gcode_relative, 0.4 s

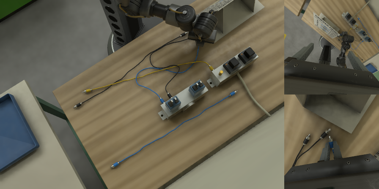R 428 -143 27, -4 17 -98, 96 26 0, 12. L 457 1 571, 0 0 -100, 0 -100 0, 110. Base. Camera 535 -691 1111, -19 18 -96, 87 48 -8

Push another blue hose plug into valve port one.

T1 G91 G1 X7.5 Y-9.5 Z17.8 A0.0 B-0.1 C-7.1 S0.1
